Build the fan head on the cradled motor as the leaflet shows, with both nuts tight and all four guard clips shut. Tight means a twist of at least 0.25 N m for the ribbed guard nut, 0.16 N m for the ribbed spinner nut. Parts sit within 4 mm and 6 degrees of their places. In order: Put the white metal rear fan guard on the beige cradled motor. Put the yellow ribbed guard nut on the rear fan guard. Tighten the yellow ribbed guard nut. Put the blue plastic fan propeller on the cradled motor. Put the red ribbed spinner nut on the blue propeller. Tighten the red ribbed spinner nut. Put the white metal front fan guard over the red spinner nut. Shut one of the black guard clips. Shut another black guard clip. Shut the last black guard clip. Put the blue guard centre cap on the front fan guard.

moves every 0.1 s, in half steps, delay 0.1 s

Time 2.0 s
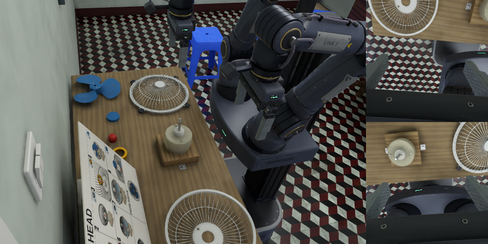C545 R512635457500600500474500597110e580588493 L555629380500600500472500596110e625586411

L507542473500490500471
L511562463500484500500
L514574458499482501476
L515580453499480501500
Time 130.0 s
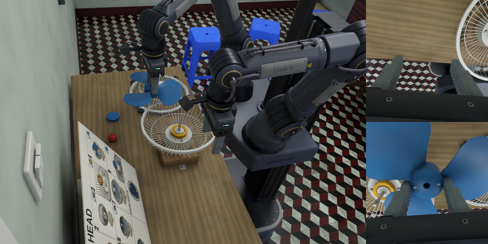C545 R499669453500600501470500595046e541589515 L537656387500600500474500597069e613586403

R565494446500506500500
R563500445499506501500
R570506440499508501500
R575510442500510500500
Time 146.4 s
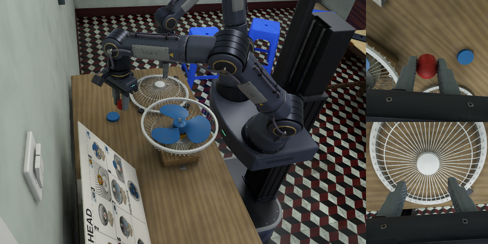C545 R501693515500600500473500596059e555586546 L473677441500600500423500563029e546603417

L581492487
L592494487
L599494488
L600494490
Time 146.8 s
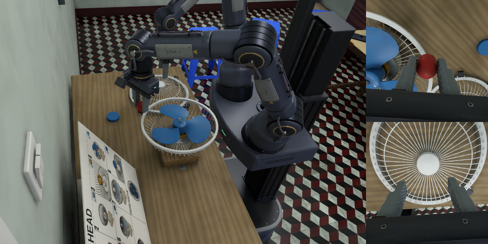C545 R501693515500600500473500596059e555586546 L491676438499600500423499563029e561593411

L599492488
L595494487
L586498487
L571510488
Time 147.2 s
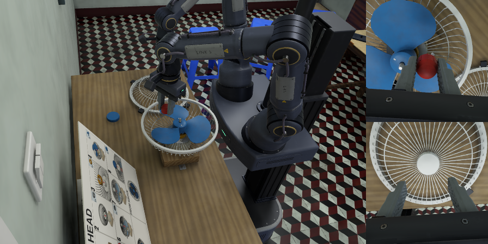C545 R501693515500600500473500596059e554586546 L512675435500600500423500563029e577588407

L554520491
L535520496
L523512497
hold
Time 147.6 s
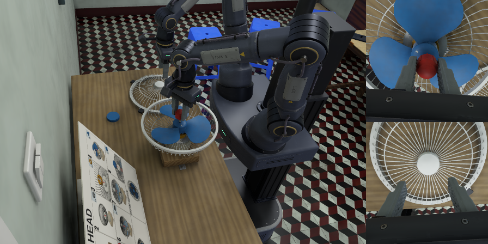C545 R501693515500600500473500596059e554586546 L519679434500600500423500563029e583586406

L506500500
hold
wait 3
L500502500
L499504501
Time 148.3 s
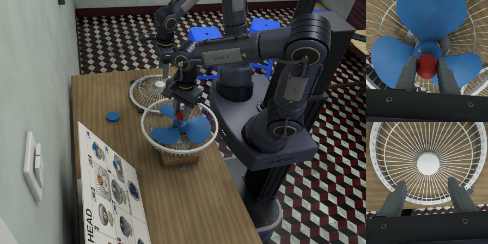C545 R501693515500600500473500596059e554586546 L519679434500600500423500563029e583586406

hold
L500502500
L501502499
L503504500
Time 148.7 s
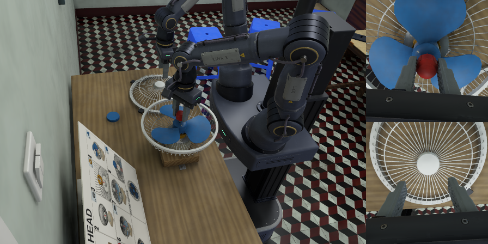C545 R501693515500600500473500596059e554586546 L518680434500600500423500563029e582587406

L503504500
L503506500
L501506499
L501506499
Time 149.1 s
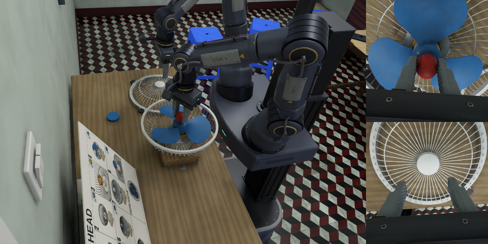C545 R501693515500600500473500596059e554586546 L518681434500600500423500563029e582587406

L503506500
L501504501
L500504500
hold
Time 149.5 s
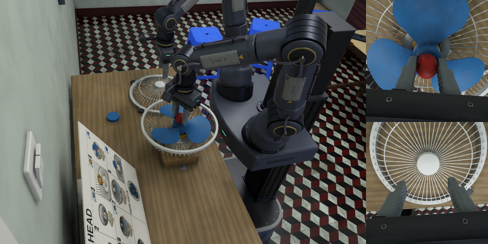C545 R501693515500600500473500596059e554586546 L518683434500600500423500563029e581587406

L500502500
L500498500
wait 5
L500500500500502500500
L500500500500512500500
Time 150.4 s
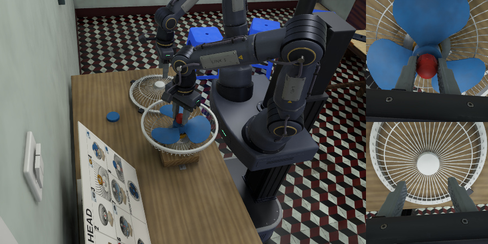C545 R501693515500600500473500596059e554586546 L519683434501600500423500564029e581587406

L500500500500526500500
L500500500500540500500
L500502500500554500500
L500500500500568500500
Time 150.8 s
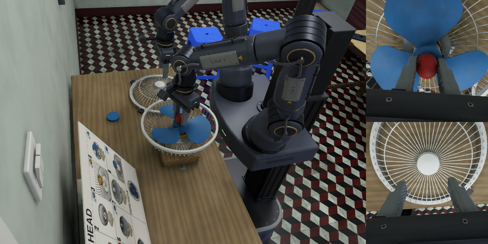C545 R501693515500600500473500596059e554586546 L518683434501600500447500585029e580587405

L500500500501580501500
L501500499501584501500
L501500499500582500500
L501500499500584500500
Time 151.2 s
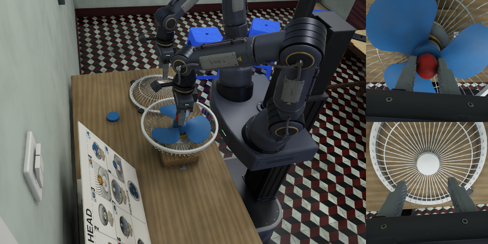C545 R501693515500600500473500596059e554586546 L518683434501600500504500600029e580588403

L501500499501586501500
L501502499500584500500
L501500499500584500500
L501500499500584500500
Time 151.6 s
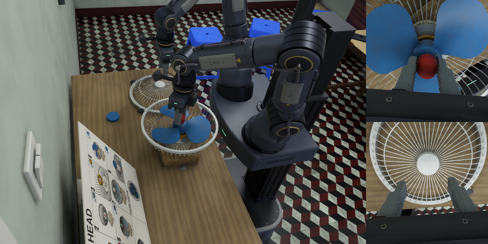C545 R501693515500600500473500596059e554586546 L518683435500600500553500585029e579589401

L500500497500584500500
L500502497500584500500
L500500497500584500500
L500500497500586500500
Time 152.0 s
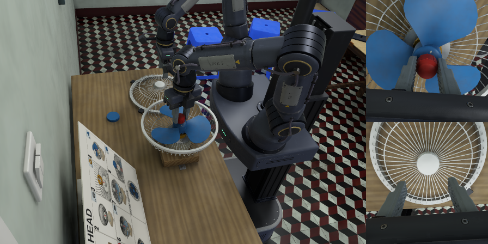C545 R501693515500600500473500596059e554586546 L518683435500600500594500533029e579590399

L500502497500586500500
L500502497500584500500
L500500497500582500500
L499500496500584500500
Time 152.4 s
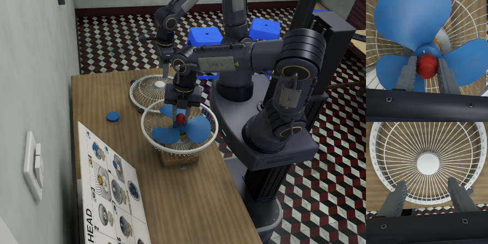C545 R501693515500600500473500596059e554586546 L518683435500600500598500481029e578591396

L499500496500580500500
L499500496500564500500
L499500496500542500500
L499500496500522500500
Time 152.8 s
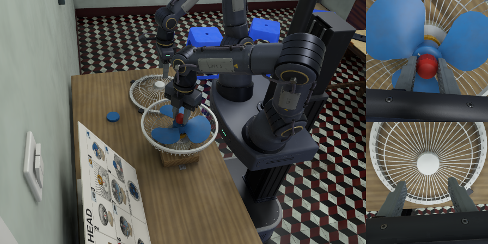C545 R501693515500600500473500596059e554586546 L519683435500600500580500440029e577592394

hold
hold
L501500499
hold
hold
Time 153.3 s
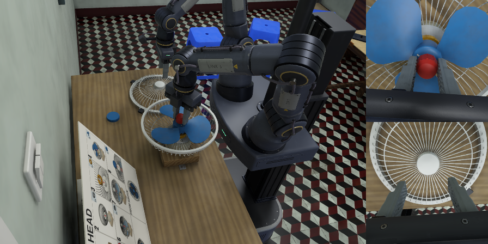C545 R501693515500600500473500596059e554586546 L519683435500600500578500437029e577592394

hold
L503498500
hold
hold
hold
L503498500500500500515
L503498500500500500509
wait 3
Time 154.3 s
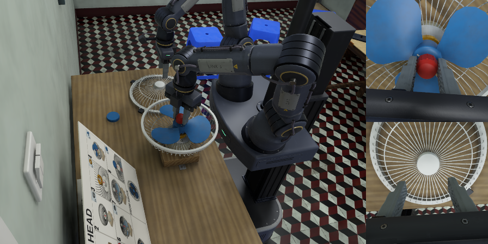C545 R501693515500600500473500596059e554586546 L519683435500600500578500437037e578592394

hold
hold
L500500500500488500500
L499502499500468500500
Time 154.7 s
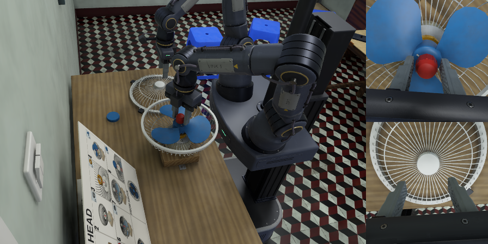C545 R501693515500600500473500596059e554586546 L519683435500600500578500438038e577592394

L499500499499438501500
L500498500499410501500
L501498501500392500500
L503498500500388500500
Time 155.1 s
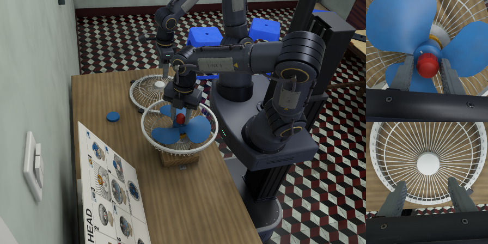C545 R501693515500600500473500596059e554586546 L518683435500600500600500493038e578591397

L501498499500386500500
L501498499500388500500
L501500499500388500500
L503500500500386500500
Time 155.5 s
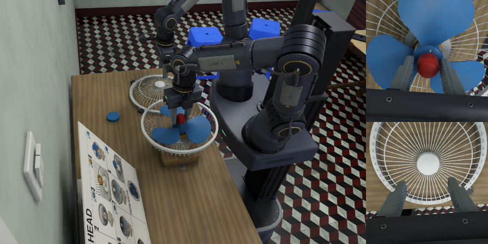C545 R501693515500600500473500596059e554586546 L518683434500600500574500568038e579589400

L503498500500386500500
L501498501500388500500
L501498501500388500500
L503500500500388500500
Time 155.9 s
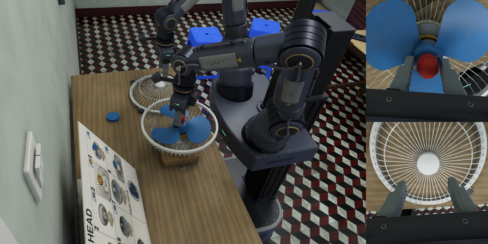C545 R501693515500600500473500596059e554586546 L518683434500600500512500599038e580588404

L503500500500388500500
L503500500500388500500
L501498501500410500500
L501498499499440501500
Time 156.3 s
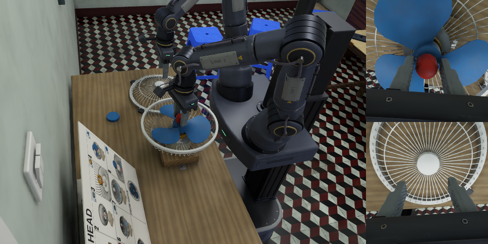C545 R501693515500600500473500596059e554586546 L518683435500600500437500578038e581587406

L501500499499468501500
L503500500500486500500
hold
hold
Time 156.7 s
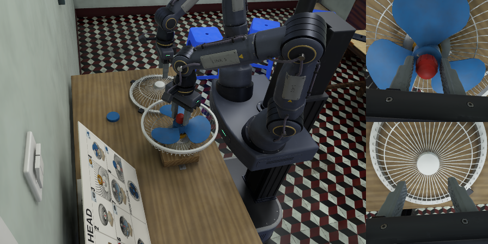C545 R501693515500600500473500596059e554586546 L518683434500600500422500563038e581586407

L503498500500502500496
hold
hold
L500500500500500500496
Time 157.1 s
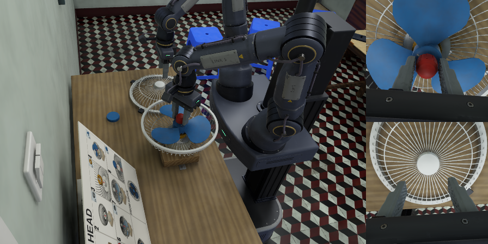C545 R501693515500600500473500596059e554586546 L519683434500600500423500563030e581586407

hold
L500500500500500500496
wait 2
L503498500501500501506
hold
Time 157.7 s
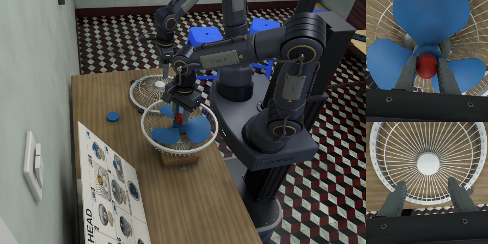C545 R501693515500600500473500596059e554586546 L519683434500600500422500563029e581586407

hold
hold
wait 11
L503498500500504500500
L503498500500516500500
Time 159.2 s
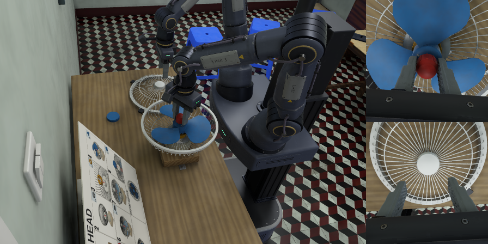C545 R501693515500600500473500596059e554586546 L519683434500600501423500564029e581586407

L503498500500528500500
L503498500500532500500
L503498500500532500500
L503498500500532500500
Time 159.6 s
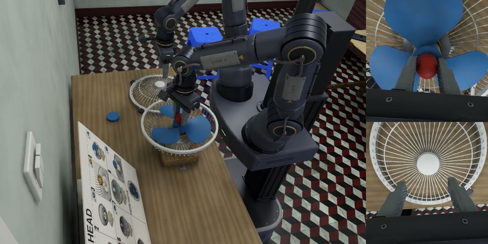C545 R501693515500600500473500596059e554586546 L518683434500600501438500579029e581587406

L503500500499532501500
L503500500499532501500
L501500499500532500500
L501500499500532500500
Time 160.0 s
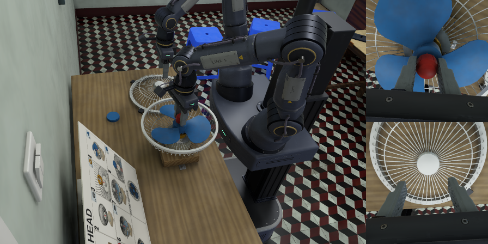C545 R501693515500600500473500596059e554586546 L518683434500600500461500592029e581587405

L501500499500532500500
L501498499500532500500
L501498499500532500500
L503498500500532500500
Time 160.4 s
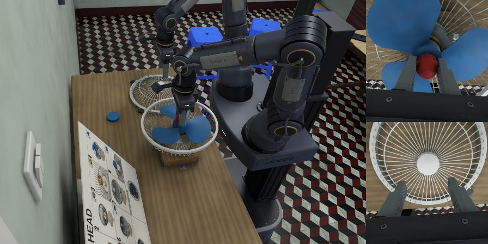C545 R501693515500600500473500596059e554586546 L518683434500600500480500598029e581587405

L503498500500532500500
L503498500500532500500
L503498500500532500500
L503500500500532500500
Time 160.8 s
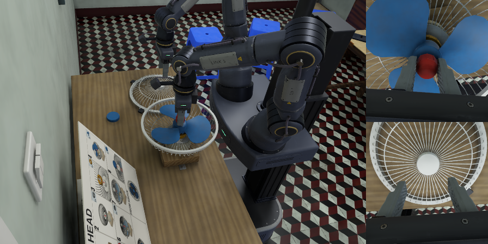C545 R501693515500600500473500596059e554586546 L518683435500600500506500600029e580588404

L501500499500526500500
L501498499500516500500
hold
hold
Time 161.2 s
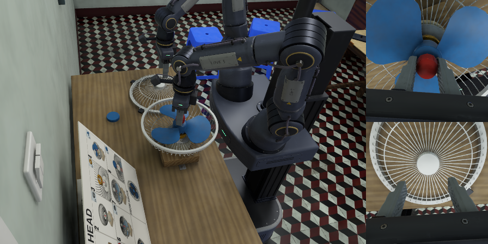C545 R501693515500600500473500596059e554586546 L518683435500600500516500599029e580588403

L501498499500502500500
L503500500500524500500
L503500500499552501500
L503500500500570500500
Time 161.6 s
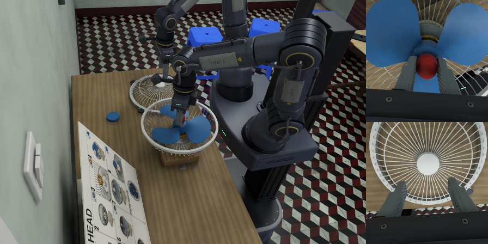C545 R501693515500600500473500596059e554586546 L518683435500600500539500592029e580588403

L503500500500576500500
L503498500500576500500
L503498500500576500500
L503498500500574500500
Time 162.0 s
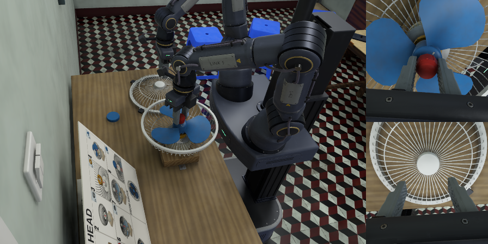C545 R501693515500600500473500596059e554586546 L518683435500600500582500558029e579589401

L503498500500574500500
L503498500500574500500
L503498500500576500500
L503498500500576500500
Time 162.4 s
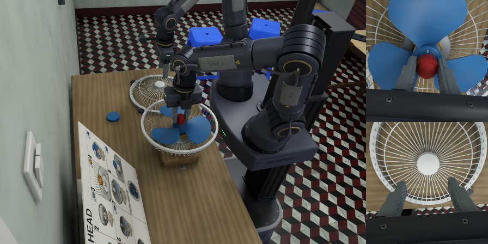C545 R501693515500600500473500596059e554586546 L518683435500600500599500515029e579590399

L503498500500576500500
L503498500500574500500
L503498500500576500500
L503498500501576501500
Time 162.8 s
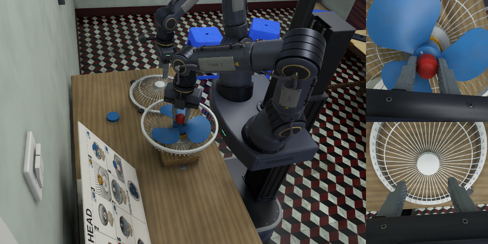C545 R501693515500600500473500596059e554586546 L518683435500600500589500455029e578591397

L503498500501576501500
L503498500500576500500
L503498500500574500500
L501498499500574500500
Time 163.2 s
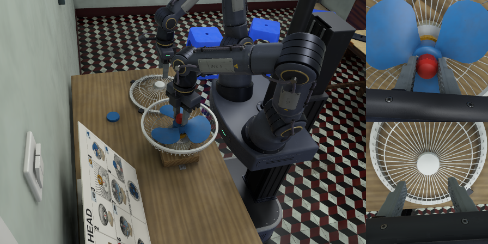C545 R501693515500600500473500596059e554586546 L519683435500600500559500419029e578592394

L501498499500574500500
L501498499500574500500
L501498499500574500500
L500498500501574501500
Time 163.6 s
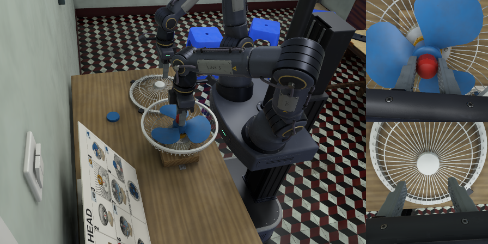C545 R501693515500600500473500596059e554586546 L519683435500600500509500400029e576594392

L501498501501574501500
L501498501500562500500
L501498501500550500500
L501498501501540501500
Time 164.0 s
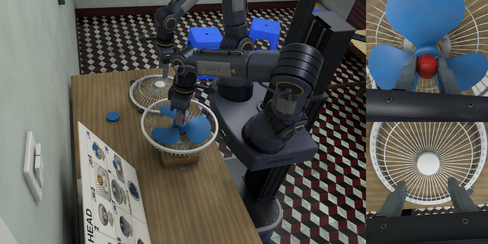C545 R501693515500600500473500596059e554586546 L519683435500600500461500408029e575596389

L501500501501538501500
L501500501500538500500
L503500500500538500500
L503498500500524500500
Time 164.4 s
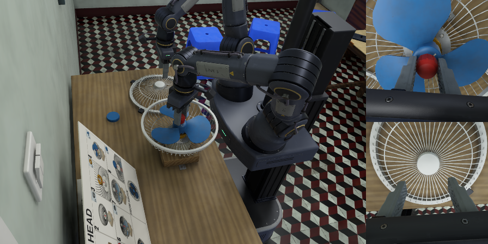C545 R501693515500600500473500596059e554586546 L519683435500600500440500420029e573600384

hold
hold
hold
L503498500500500500516
hold
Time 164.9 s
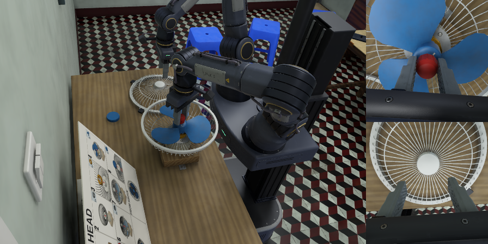C545 R501693515500600500473500596059e555586546 L519683435500600500437500423029e571603381

hold
hold
hold
hold
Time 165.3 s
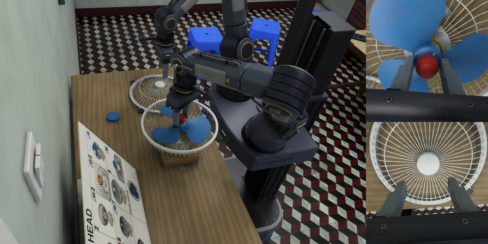C545 R501693515500600500473500596059e554586546 L519683435500600500437500423045e572603381

hold
hold
L501500501
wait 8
L501498499500488500500
L500498500500464500500
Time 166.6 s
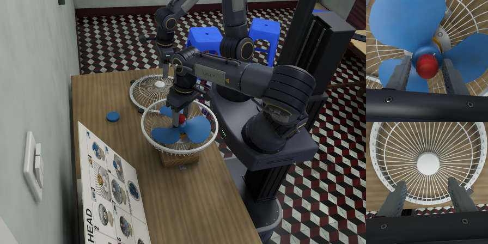C545 R501693515500600500473500596059e554586546 L519683435500600500442500419045e572603381

L501498501500444500500
L501500501500438500500
L501498501500436500500
L500498500500436500500
